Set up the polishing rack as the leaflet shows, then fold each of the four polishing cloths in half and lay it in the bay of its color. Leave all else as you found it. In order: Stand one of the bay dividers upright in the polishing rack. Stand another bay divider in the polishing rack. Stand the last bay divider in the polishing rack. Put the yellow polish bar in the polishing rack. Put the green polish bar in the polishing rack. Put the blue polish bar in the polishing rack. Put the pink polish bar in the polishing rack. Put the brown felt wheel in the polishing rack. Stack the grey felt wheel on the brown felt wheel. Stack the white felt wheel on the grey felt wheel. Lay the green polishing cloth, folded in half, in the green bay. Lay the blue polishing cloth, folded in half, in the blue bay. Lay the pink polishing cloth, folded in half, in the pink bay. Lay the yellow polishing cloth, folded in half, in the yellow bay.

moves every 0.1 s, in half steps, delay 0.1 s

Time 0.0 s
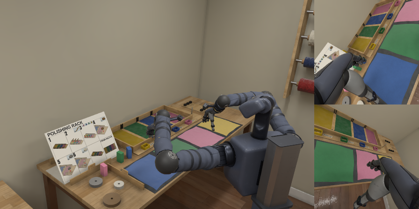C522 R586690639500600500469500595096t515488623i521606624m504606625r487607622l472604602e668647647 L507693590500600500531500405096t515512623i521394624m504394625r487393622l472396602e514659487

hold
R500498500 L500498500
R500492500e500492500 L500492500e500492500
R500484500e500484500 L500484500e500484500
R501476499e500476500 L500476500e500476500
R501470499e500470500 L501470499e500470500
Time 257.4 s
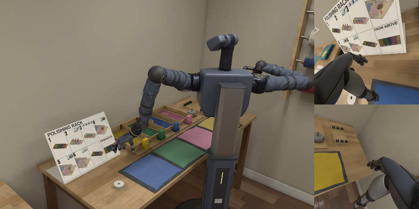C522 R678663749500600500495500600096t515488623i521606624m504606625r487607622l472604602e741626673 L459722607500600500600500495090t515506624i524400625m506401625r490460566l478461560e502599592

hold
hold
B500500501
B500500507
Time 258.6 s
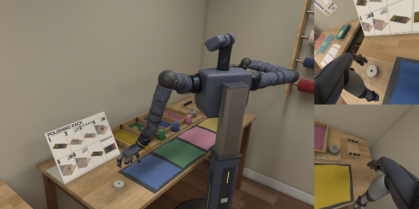C522 R648663765500600500470500595096t515488623i521606624m504606625r487607622l472604602e728626707 L471722571501600500598500521090t515506624i524400625m506401625r490460566l478461560e518599568

B500500567
B500500560
B500500550
L500500503 B500500539
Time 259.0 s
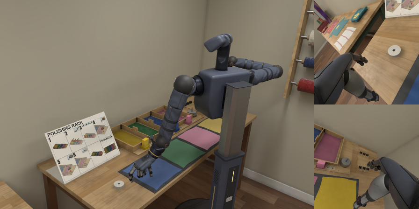C522 R621663771500600500451500587096t515488623i521606624m504606625r487607622l472604602e712626731 L489722545501600500591499540090t515506624i524400625m506401625r490460566l478461560e535599552

B500500526
R503500500 B500500512
L499500501
hold
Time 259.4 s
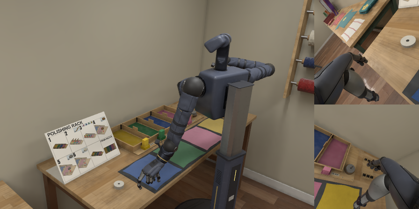C522 R610663772500600500444500583096t515488623i521606624m504606625r487607622l472604602e704626740 L497722536501600500588500548090t515506624i524400625m506401625r490460566l478461560e543599546

hold
hold
L485504511t500495500i500505500m500505500
L467506522
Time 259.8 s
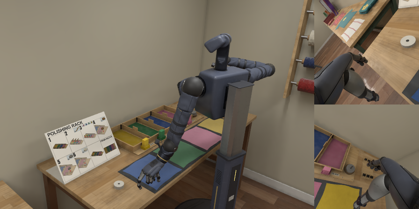C522 R611663772500600500444500583096t515488623i521606624m504606625r487607622l472604602e704626739 L497723536501600500588500548090t515506624i524400625m506401625r490460566l478461560e540599546

L448510534500502500500t500495500i500505500m500505500
L436512545500504500500i500501500m500502500
L429512549t500491501i500504501m500505500r500499499l501499499e415510518
L430514548500502500500t500496500i500502500m500502500r500499500l501500500
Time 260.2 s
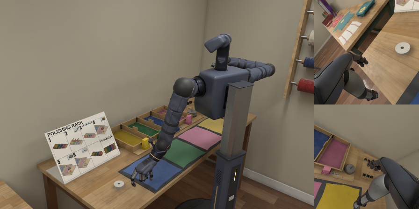C522 R611663772500600500444500583096t515488623i521606624m504606625r487607622l472604602e704626739 L486724543500600500588500547079t515500624i524406625m506406625r490460566l478461560e530600547

L435516546500502500500t500490500i500506500m500505500r500500498l500499498e440522513
R500500500 L435518546t500503499i500500499m500499500r500500501l500500501e451526513
L436518547499504501500e443526519
L438520549i500497500l500500501e439526523
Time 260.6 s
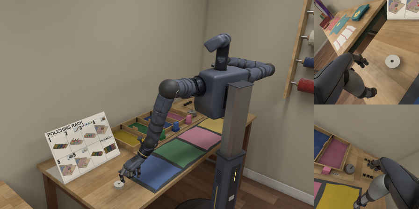C522 R611663772500600500444500583096t515488623i521606624m504606625r487607622l472604602e704626739 L471728554501600500589499546067t515492625i524411625m506410625r490460565l479461559e515605551

L439530545500502500500t500503500e439532526
L443540537501502501500e442540526
L459538525e456538522
L478534513499502501500
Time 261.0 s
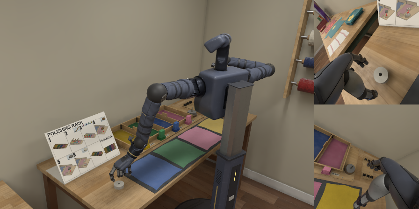C522 R610663773500600500444500583096t515488623i521606624m504606625r487607622l472604602e704626739 L457736564500600500590500543076t515499624i524408625m506408625r490459566l479461560e499614558

L493520505
hold
L501500499500500500500
hold
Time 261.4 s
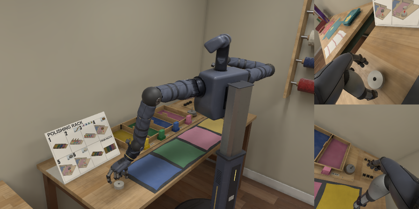C522 R611663772500600500444500583096t515488623i521606624m504606625r487607622l472604602e704626739 L455739565500600500590500543076t515499624i524408625m506408625r490459566l479461560e497616559

Lt500498500m500501500
L501504501t500499500i500501500
L504506501
L504508501
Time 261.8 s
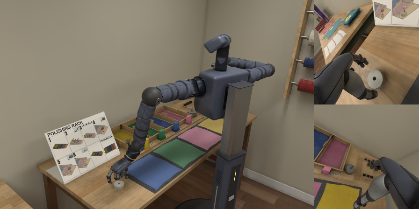C522 R611663772500600500444500583096t515488623i521606624m504606625r487607622l472604602e704626739 L455740565500600500590500543074t515498624i524408625m506409625r490459566l479461560e497617559

L503510503
L503512503
L503510503
L503510503
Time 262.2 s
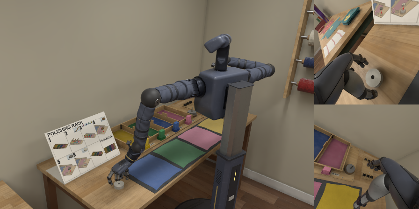C522 R611663772500600500444500583096t515488623i521606624m504606625r487607622l472604602e704626739 L456743566500600500590500543074t515498624i524408625m506409625r490459566l479461560e495619560

L501512501
L500512500
L500510500
L500510500
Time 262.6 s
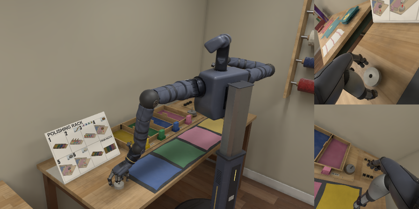C522 R611663772500600500444500583096t515488623i521606624m504606625r487607622l472604602e704626739 L456745566500600500590500543074t515498624i524408625m506409625r490459566l479461560e494620561

L500510500
L500508500
L500508500
L501510501
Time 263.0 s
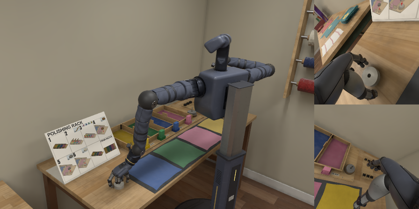C522 R611663772500600500444500583096t515488623i521606624m504606625r487607622l472604602e704626739 L456747566500600500590500543074t515498624i524408625m506409625r490459566l479461560e493622562

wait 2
L500500500
hold
Lt500496500i500503500m500503500
Lt500494500i500505500m500505500
Lm500505500
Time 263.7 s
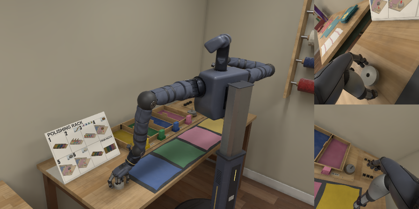C522 R611663772500600500444500583096t515488623i521606624m504606625r487607622l472604602e704626739 L456748566500600500590500543071t515496624i524410625m506410625r490459566l479461560e491623563

Lt500495500i500505500m500505500
Lt500495500i500505500m500505500
Lt500495500i500505500m500505500
Lt500495500i500505500m500505500
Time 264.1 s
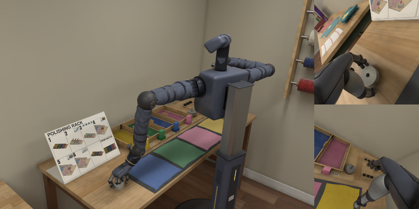C522 R611663772500600500444500583096t515488623i521606624m504606625r487607622l472604602e704626739 L456748566500600500590500543058t515490624i524416625m506417625r490459566l479461560e491623563

Lt500496500i500505500m500505500
Lt500496500i500505500m500505500
Lt500501500i500501500m501500500
Lt500493500i500502500m500502500r500500499l500500499
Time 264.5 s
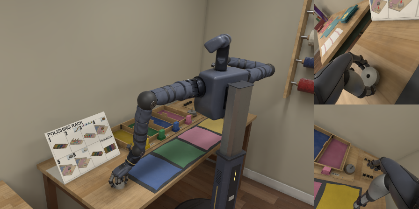C522 R611663772500600500444500583096t515488623i521606624m504606625r487607622l472604602e704626739 L456748566500600500590500543052t515488624i524421626m507421625r490459566l479461560e491623563

Lt500485498i499506499m500506498r500500497l500500497
Lt501478497i499509499m499509498l501500497
Lt501480497i499510499m500510498r500500497
Lt501479497i499511499m500511498r500500497l501499498
Lt501480496l500500498
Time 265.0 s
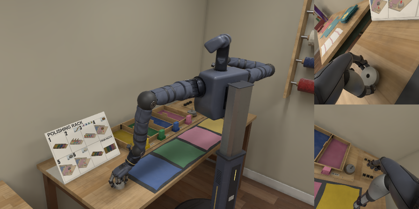C522 R611663772500600500444500583096t515488623i521606624m504606625r487607622l472604602e704626739 L456748566500600500590500543049t515485624i524421625m506421625r490460563l479461557e491623563

Lr500500497l500500498
L500498500r500500497l500500498
L501484501
L503468503500502500500r500499497l500499498
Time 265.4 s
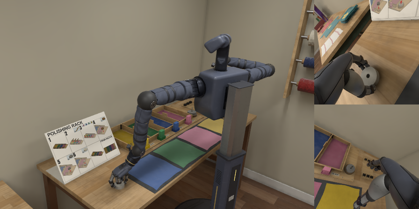C522 R611663772500600500444500583096t515488623i521606624m504606625r487607622l472604602e704626739 L456748566500600500591500542048t515485624i524421626m506421625r490460559l479460554e493622562

L508450509500506500500
L512438519500508500500
L517438532500508500500t502479496r499499499l500499498
L521444543500508500500
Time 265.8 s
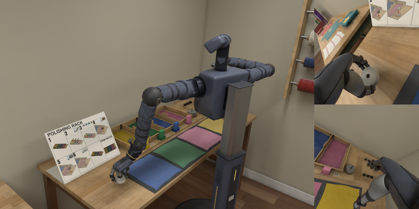C522 R611663772500600500444500583096t515488623i521606624m504606625r487607622l472604602e704626739 L458736569500600500592500539048t515485624i524421626m506421625r490459557l479459552e500612557

L524456551501506499500
L527464557501506499500r500499499
L529466561500508500500
L531466565500508500500
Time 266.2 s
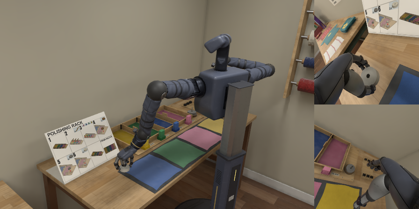C522 R611663772500600500444500583096t515488623i521606624m504606625r487607622l472604602e704626739 L463727579500600500594500534048t516485624i524421626m506422625r490458557l478458551e503607557

L531468565500508500500
L528474562500508500500
L521480551501506499500
L516486539501504499500
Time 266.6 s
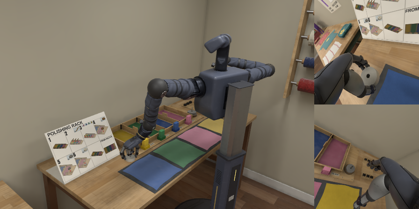C522 R611663772500600500444500583096t515488623i521606624m504606625r487607622l472604602e704626739 L470720594500600499596500528048t516485624i524421626m506422625r490457556l478458551e503605557

L508494521
L502498507
hold
hold
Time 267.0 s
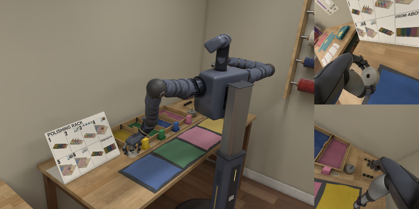C522 R611663772500600500444500583096t515488623i521606624m504606625r487607622l472604602e704626739 L472718599501600500596500527048t516485624i524421626m506422625r490457556l478458551e502606558

hold
L500500500 B500500494
B500500482
B500500467
R504500501 L500500503 B500500454
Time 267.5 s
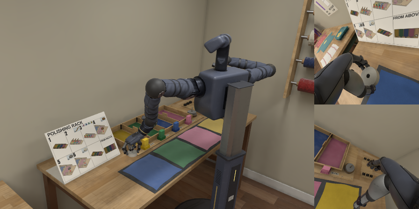C522 R615663772500600500447500585096t515488623i521606624m504606625r487607622l472604602e709626734 L470718604501600500597499523048t516485624i524421626m506422625r490457556l478458551e498606563

L502500504 B500500444
R503500500 B500500436
R501500499 L500498503500502500500 B500500431
R501500499 B500500428
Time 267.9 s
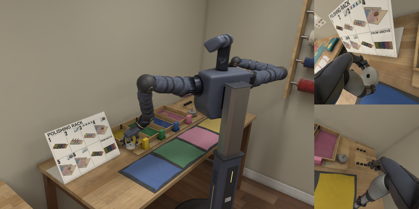C522 R636663769500600500460500592096t515488623i521606624m504606625r487607622l472604602e721626718 L466718625501600500600499508048t516485624i524421626m506422625r490457556l478458551e488606579

L500500500 B500500428
B500500432
B500500438
B500500447
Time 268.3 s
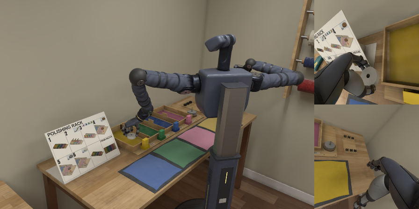C522 R663663759500600500481500598096t515488623i521606624m504606625r487607622l472604602e735627691 L466718656501600500599499485048t516485624i524421626m506422625r490457556l478458551e477606605

L500500497 B500500458
B500500471
R497500500 B500500484
R496500502 L497500497501498501500
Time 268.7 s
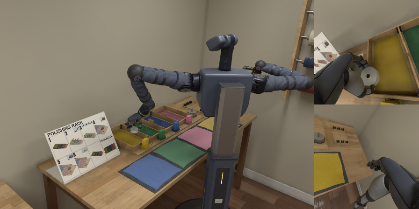C522 R679663749500600500495500600096t515488623i521606624m504606625r487607622l472604602e741627671 L470718675500600499596499472048t516485624i524421626m506422625r490457556l478458551e474606624

hold
L500500500500500500500
hold
hold
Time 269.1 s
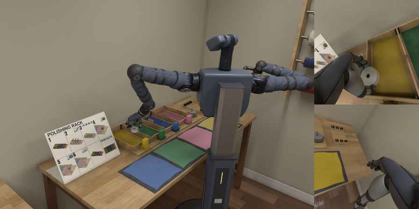C522 R679663749500600500496500600096t515488623i521606624m504606625r487607622l472604602e741626672 L469718675500600500596500472048t516485624i524421626m506422625r490457556l478458551e474606624

L510500519500504500500
L521500543500508500500
L532502566500510500500t500479496
L540502584500514500500
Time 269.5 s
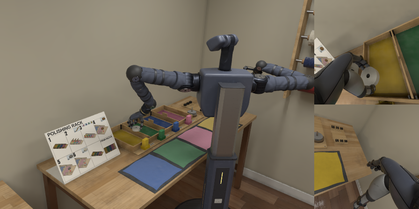C522 R679663749500600500496500600096t515488623i521606624m504606625r487607622l472604602e741626672 L473718681500600500595500468048t516485624i524421626m506422625r490457556l478458551e472608626

L546500589500516500500
L550500588500516500500
L553502585500516500500
L553502582500516500500
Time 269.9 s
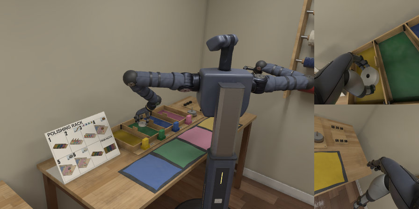C522 R679663749500600500496500600096t515488623i521606624m504606625r487607622l472604602e741626672 L485719703500600500590500456048t515485624i524422626m506421625r490457556l478458551e465622643

L557502580500516500500
L560500580501516501500
L563500580501516501500
L563504580500516500500
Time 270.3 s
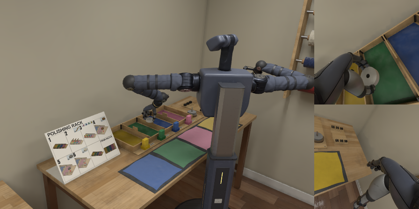C522 R679663749500600500496500600096t515488623i521606624m504606625r487607622l472604602e741626672 L496719719500600500584500446048t515485624i524422626m506421625r490457556l478458551e464631655

L561502579501516499500
L561500579501516499500e520534582
L564496579500516500500t502480496
L567494576500516500500
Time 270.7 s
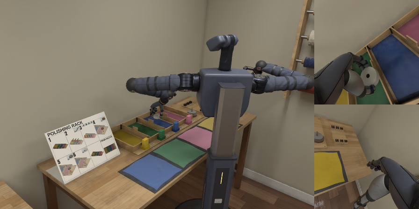C522 R679663749500600500496500600096t515488623i521606624m504606625r487607622l472604602e741627672 L510719736500600500577500436048t515485624i524422626m506421625r490457556l478458551e467641674

L569498573500516500500
L569500573500516500500
L566500573500516500500
L565498571503516500500
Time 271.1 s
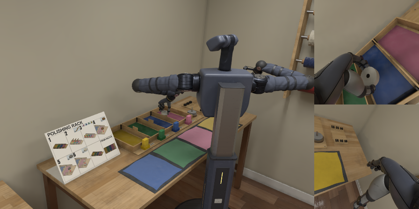C522 R679663749500600500496500600096t515488623i521606624m504606625r487607622l472604602e741627672 L527719755500600499568499426048t515484624i524422626m506422625r490457556l478458551e477649696

L566496570503516500500e549510565
L570498568500516500500
L573500568500516500500
L573502568501516499500
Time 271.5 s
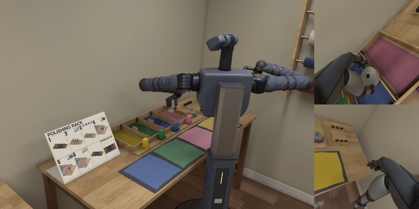C522 R679663749500600500496500600096t515488623i521606624m504606625r487607622l472604602e741626672 L542719771500600499558500419048t515484624i524422626m506422625r490457556l478458551e489652710

L570502568501516499500
L569502567501516501500e564502552
L573502568503514500500e568500550
L577502566501514499500e572504546
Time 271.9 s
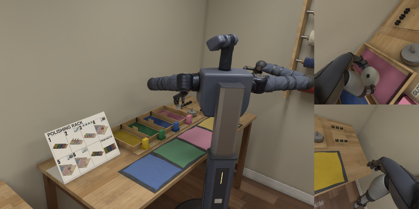C522 R679663749500600500496500600096t515488623i521606624m504606625r487607622l472604602e741626672 L558719786500600500548500412048t515484624i524422626m506422625r490457556l478458551e503653722

L580502564500516500500e576504541
L581502559503516500500e580504537
L580506561503510500500e587506532
L574510558501506499500e594506527
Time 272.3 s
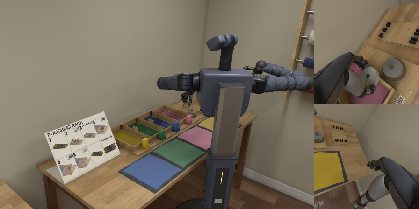C522 R679663749500600500496500600096t515488623i521606624m504606625r487607622l472604602e741626672 L574720799500600500539500408048t515484624i524422626m506422625r490457556l478458551e517654728

L556518545e579508517
L537522528e557512508
L516518512e527512503
hold
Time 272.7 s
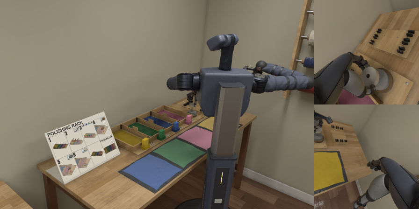C522 R679663749500600500496500600096t515488623i521606624m504606625r487607622l472604602e741626672 L585724807500600500537500407048t515484624i524422626m506422625r490457556l478458551e534655732

hold
hold
hold
L499502501
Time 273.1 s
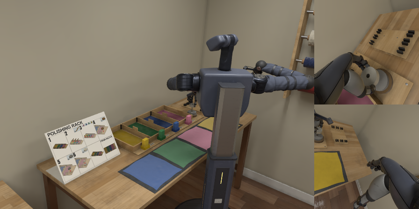C522 R679663749500600500496500600096t515488623i521606624m504606625r487607622l472604602e741626672 L585724808500600500537500407048t515484624i524422626m506422625r490457556l478458551e534656733

L496504502
L495504503
L495504503
L499506501
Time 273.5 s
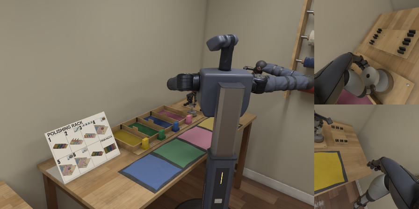C522 R679663749500600500496500600096t515488623i521606624m504606625r487607622l472604602e741626672 L584725808500600500537500407048t515484624i524422626m506422625r490457556l478458551e534656732

L503508500
L503510500
L500510500
L497510500
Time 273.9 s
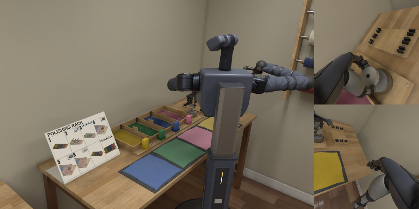C522 R679663749500600500496500600096t515488623i521606624m504606625r487607622l472604602e741626672 L584727808500600500537500407048t515484624i524422626m506422625r490457556l478458551e535657732

L499510499
L500510500
L501510501
L499510501
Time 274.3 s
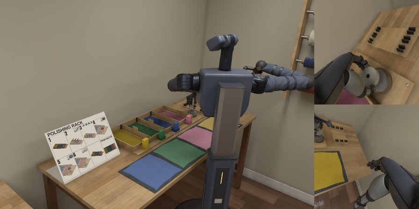C522 R679663749500600500496500600096t515488623i521606624m504606625r487607622l472604602e741626672 L584729808500600500537500407048t515485624i524422626m506422625r490457556l478458551e536658732

L499512501
L499510501
L501508501
L500510500
